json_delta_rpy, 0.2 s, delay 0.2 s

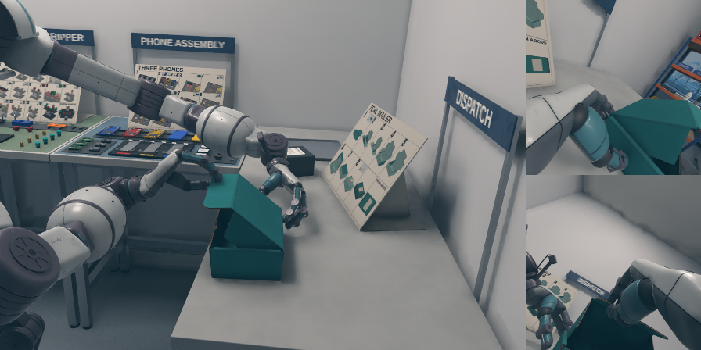R 628 66 1015, 96 0 -27, 27 0 96, 0, tips 22 48 152, 30 67 153, 6 68 154. L 775 121 904, -43 -73 -53, -86 50 0, 82, tips 21 -5 153, 30 -106 155, 6 -111 154. Base. Camera 761 -1023 1447, -1 93 -36, 100 3 4

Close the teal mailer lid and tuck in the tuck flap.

{"right": {"grip": 0.04, "thumb": {"thumb_x": -0.2, "thumb_y": -2.3, "thumb_z": -0.1}, "index": {"index_x": 0.0, "index_y": 2.5, "index_z": 0.2}, "middle": {"middle_x": -0.1, "middle_y": 2.2, "middle_z": 0.0}}, "left": {"index": {"index_x": 0.3, "index_y": -1.7, "index_z": -0.1}}}
